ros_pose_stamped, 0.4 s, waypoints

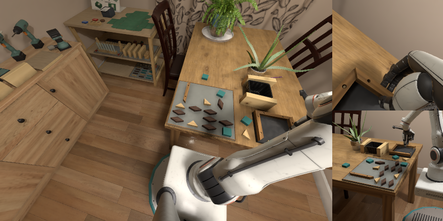R 437 -476 50, 0 -1 -100, 4 -100 1, 16, tips 21 48 177, 33 85 178, 10 85 178, -14 61 79, -31 60 72. Base. Camera 7 173 669, 50 14 -85, 27 -96 0
pose: {position: {x: 0.4372, y: -0.4762, z: 0.0505}, orientation: {x: 1.000, y: 0.018, z: 0.002, w: 0.004}}
gripper: {position: 0.0156}
thumb: {thumb_x: 0.0212, thumb_y: 0.0480, thumb_z: 0.1766}
index: {index_x: 0.0333, index_y: 0.0851, index_z: 0.1777}
middle: {middle_x: 0.0095, middle_y: 0.0846, middle_z: 0.1784}
ring: {ring_x: -0.0142, ring_y: 0.0613, ring_z: 0.0792}
little: {little_x: -0.0313, little_y: 0.0596, little_z: 0.0721}
base: {forward: 0.0000, left: 0.0000, turn_left: 0.000}

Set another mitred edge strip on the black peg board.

pose: {position: {x: 0.4378, y: -0.4762, z: 0.0440}, orientation: {x: 1.000, y: 0.019, z: 0.001, w: 0.004}}
gripper: {position: 0.0141}
thumb: {thumb_x: 0.0211, thumb_y: 0.0468, thumb_z: 0.1766}
index: {index_x: 0.0335, index_y: 0.0861, index_z: 0.1777}
middle: {middle_x: 0.0094, middle_y: 0.0856, middle_z: 0.1784}
ring: {ring_x: -0.0144, ring_y: 0.0617, ring_z: 0.0788}
little: {little_x: -0.0306, little_y: 0.0591, little_z: 0.0722}
